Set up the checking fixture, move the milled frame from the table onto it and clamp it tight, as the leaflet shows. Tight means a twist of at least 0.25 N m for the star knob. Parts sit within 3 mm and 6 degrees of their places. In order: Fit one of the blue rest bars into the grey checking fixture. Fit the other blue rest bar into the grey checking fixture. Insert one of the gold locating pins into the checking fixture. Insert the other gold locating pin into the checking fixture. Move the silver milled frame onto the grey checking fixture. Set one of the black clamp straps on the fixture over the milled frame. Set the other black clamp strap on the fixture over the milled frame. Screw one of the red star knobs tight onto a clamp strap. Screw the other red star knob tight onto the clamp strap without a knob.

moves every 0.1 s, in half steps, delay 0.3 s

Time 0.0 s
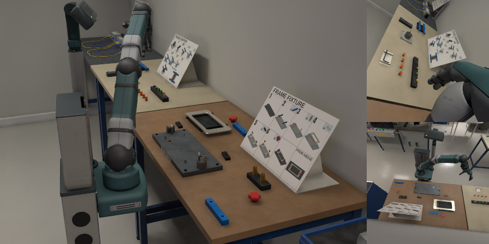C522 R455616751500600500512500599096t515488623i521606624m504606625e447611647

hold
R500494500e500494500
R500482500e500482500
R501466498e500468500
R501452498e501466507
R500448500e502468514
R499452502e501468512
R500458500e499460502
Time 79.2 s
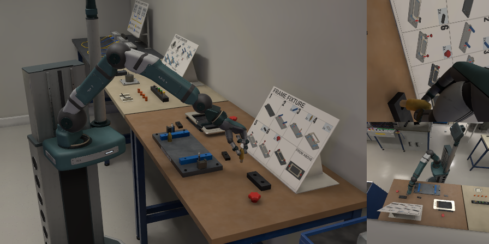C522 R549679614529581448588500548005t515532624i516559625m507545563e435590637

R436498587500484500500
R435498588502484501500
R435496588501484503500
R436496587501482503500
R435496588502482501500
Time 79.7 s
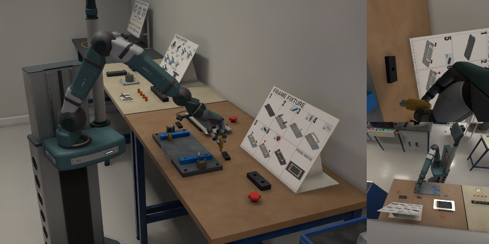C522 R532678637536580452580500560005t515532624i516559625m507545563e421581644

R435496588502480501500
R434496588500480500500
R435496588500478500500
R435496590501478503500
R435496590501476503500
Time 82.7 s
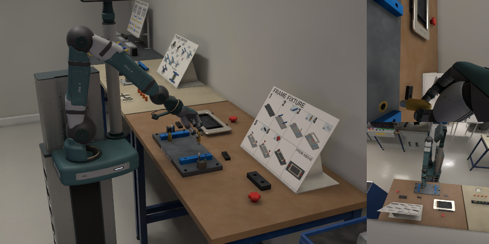C522 R515676640547581465560500580005t515532624i516559625m507545563e410575617

hold
R501504498500502500500
R504510496
R507520490502506501500
R510528485504508500500
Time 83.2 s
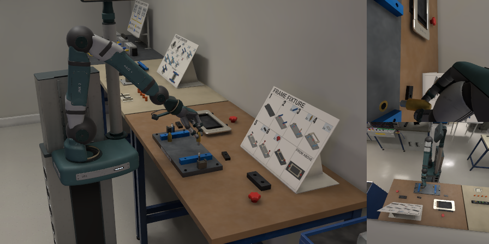C522 R515676640547581465560500580005t515532624i516559625m507545563e410575617

R509534487503506499500
R506534492502504501500
R504532496
R501528498
R498524499t502517494i502484494
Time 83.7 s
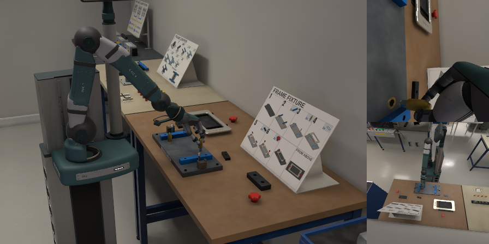C522 R517685638544582464564499577005t515532624i516559625m507545563e418576618

R498520499
R500516500
R500516500
R500512500
R500506500
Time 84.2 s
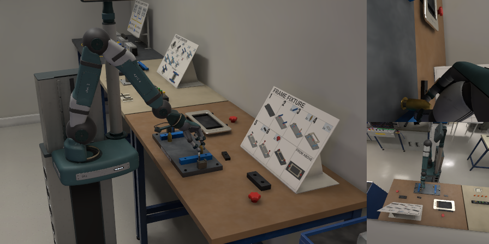C522 R517691637544582464564499577005t515533624i516560625m507545563e424577620

hold
R498502499
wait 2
Rt501508498i501491498
Rt500499500i500499500
Rt500498500i500502500
Rt500496500i500504499
Rt500492500i500509499m500500502
Rt501490501i500509500m500498506
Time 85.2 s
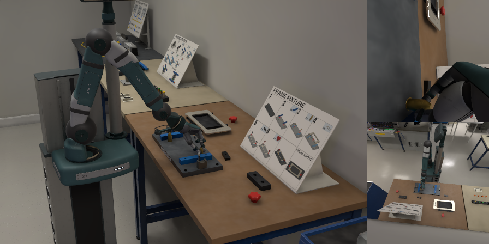C522 R517692637544582464564499577007t515531624i515561626m507545563e425578620

Rt501490501i500506501m500499504
Rt500490501m500500506
R500498500t500490501m500500506
R500492500t500490501i500499500
R504482497502502501500t499491501
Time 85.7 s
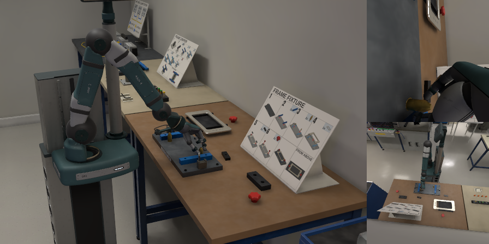C522 R517692637544582464564499577016t516526623i515571626m507544568e425578620

R509472496502504501500m500500502
R522466491505508503500t499502501
R544466484512518508500t500506500
R569476474517528515500
R591486465520536519500
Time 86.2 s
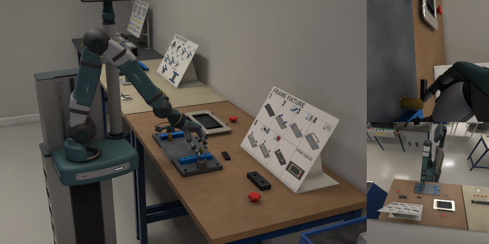C522 R519687636542583464567498574025t515516625i515571626m507544574e422577619

R604492458523540521500t500502500
R610494455526544520500
R611496453524544519500
R609498452524544519500
R602498453522542518500
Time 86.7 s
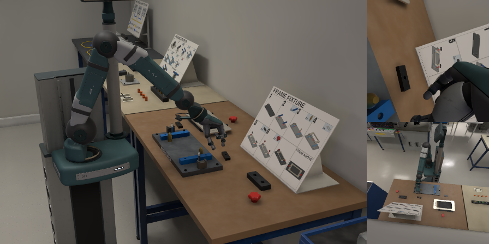C522 R540684629518594471586500551020t515522625i515571626m507544574e439582618

R590500458518536513500
R570500468513528509500
R547500479511520505500
R525498486505512503500
hold
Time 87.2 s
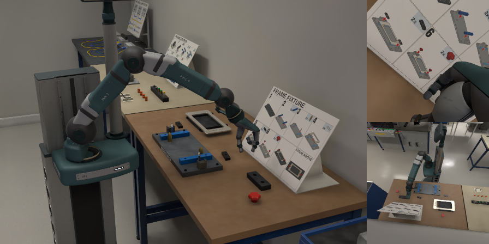C522 R566683618493599488598509517019t515523625i515571626m507544574e461597615

R501500498
hold
hold
Rt504487500i503496501m499498502
Rm499501505
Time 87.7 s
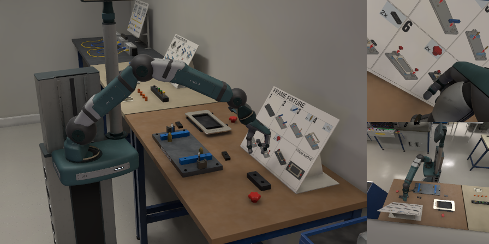C522 R571683616490599492599510510019t515523625i515571626m507544574e464600614

Ri503496501m499502505
Ri502494500m499502506
Ri502493499m499502505
Ri502492499m500502505
Ri501494499m500503505
Rm500503505
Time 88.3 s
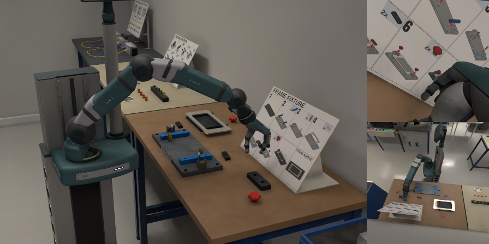C522 R571683616490599492599510510028t519510625i520563627m505545582e464600614

Rm500503505
Rm500504505
Rm500504505
Rm500504505
Rm500504505
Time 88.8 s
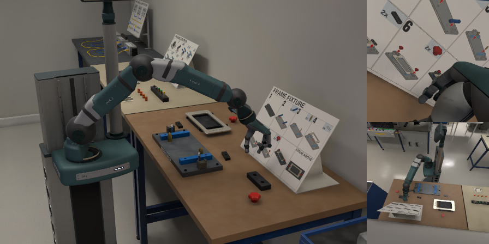C522 R571683616490599492599510510028t519510625i521557626m505550590e464600614

Rm500505505 B494500502
Rm500505505 B485500507
Rm500505505 B473500513
Rm500505505 B463499520
Rm500506504 B454499524
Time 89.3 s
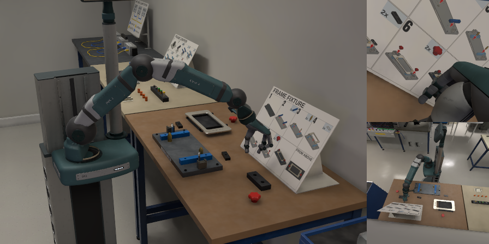C522 R569684619490599493599510510032t519510625i521557626m505557598e462600617

Rm500506504 B447498526
Rm500506504 B441498528
R498498504m500506504 B436498529
Rm500507504 B433498529
Rm500507503 B433497530
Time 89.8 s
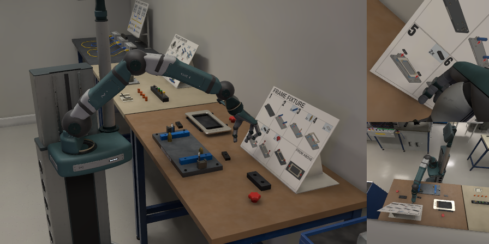C522 R559683651491599492598510517035t519510625i521557626m505564604e451600645

Rm500507503 B435497529
Rm500507503 B438498525
Rm499508503 B443498522
Rm499508502 B450498521
R500500500m500508502 B459499516
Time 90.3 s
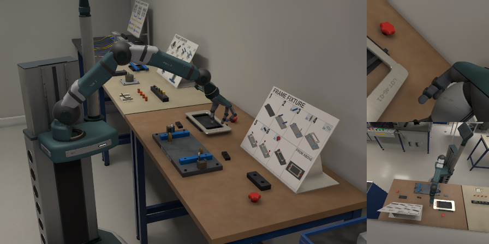C522 R536683705492599491595510528041t519510625i521557626m505576611e431599682

R502502496m500508502 B468499511
Rm500507502 B478499508
R500500500m500505502 B490499504
Rm500504502
Rm500503502
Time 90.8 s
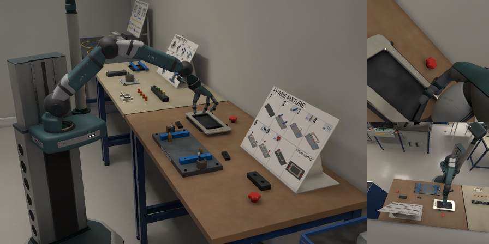C522 R521683730493599490593510534047t519510625i521557626m505587614e418600702

Rm500503502
Rm500503501
Rm500503501
Rm500503501
hold
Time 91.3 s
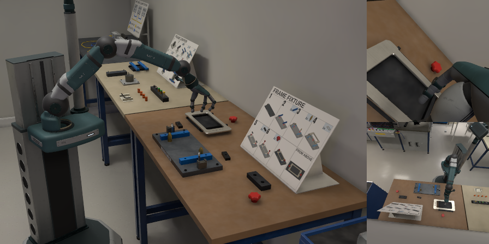C522 R520683731493599490593510534050t519510625i521557626m504594617e417599702

Rm500503501
Rm500503501
Rm500496503 B500500500
Rm500501502
Rm500504501
Rm500506500
Rm500505500
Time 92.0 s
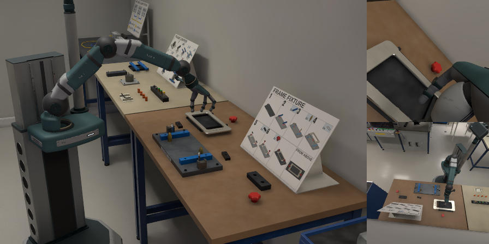C522 R520683731493599490593510534052t519510625i521557626m504597620e417599702

Rm500504501
hold
Rm500503501
Rm500503501
Rm500503501
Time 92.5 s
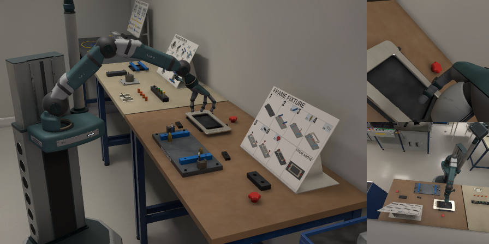C522 R520683731493599490593510534057t519510625i521557626m504606622e417599702

Rm500503500
Rm500504500
hold
Rm500500502
Rm500503500
Rm500503500
Rm500505499
hold
Rm500503500
Rm500503500
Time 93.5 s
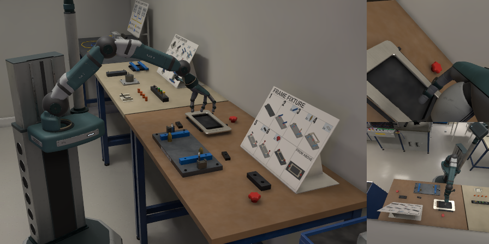C522 R520683731493599490593510534061t519510625i521557626m504615623e417599702

hold
Rm500502500
hold
Rm500501500
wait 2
R497510501
R496524503
R496542504
R496556504
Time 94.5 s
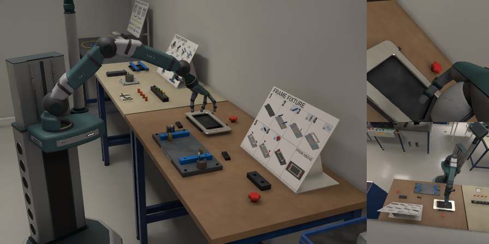C522 R520685731493599490593510534063t519510625i521557626m504620623e417600702

R496556503
R497548501
R499532502
R499518502
R500506500
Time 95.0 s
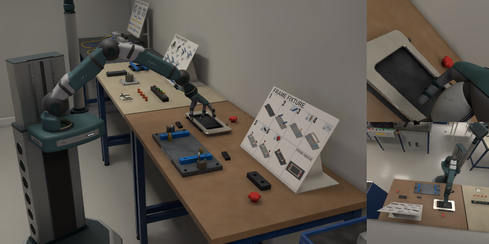C522 R519698732492599490593510534063t519510625i521557626m504620623e421603703

R499500497500502500500
hold
R500498500500500500500
hold
hold
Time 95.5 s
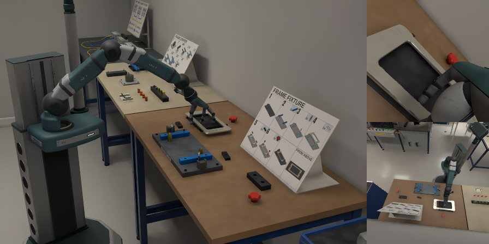C522 R519700732492599491593510534063t519510625i521557626m504620623e421604704

R500500500t500511500i500492497m500511495
hold
Ri500493497m500510496
Ri500495497m500506497
Rt499504500i499494497m500508496
Ri499492496m500511493
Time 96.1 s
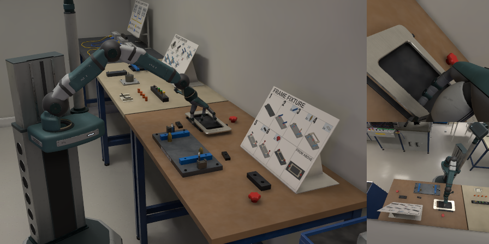C522 R519700732492599491593510534056t519519625i521551623m504629619e421604704

Rt500503499i499489494m500513492
Rt501503499i499488494
Rm499513492
Rt502502500m498512492
hold
hold
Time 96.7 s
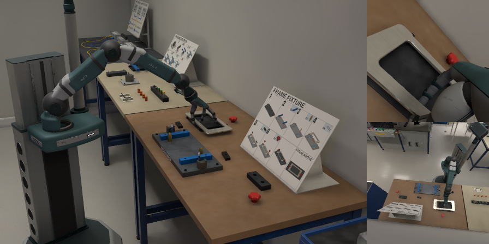C522 R519700732492599491593511534055t519521624i519552623m505631619e422604704

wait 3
R500496500
hold
hold
R498490499
R498482499
R494466499
R485450499
R468432497
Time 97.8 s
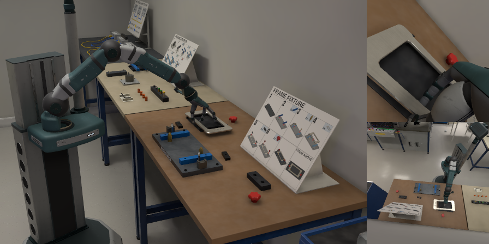C522 R519698732492599491593511534055t520520625i519552623m505631619e421604704

R452424494
R431428490501498498500
R417440487
R403456487500498500500
R394472487499496502500
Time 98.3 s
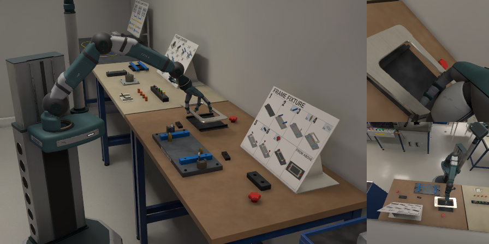C522 R509682731493599491593510535055t520520625i519552623m504631619e408592701

R391484485
R387492484499496502500
R386496485
R386500487499496502500
R386504485499496502500
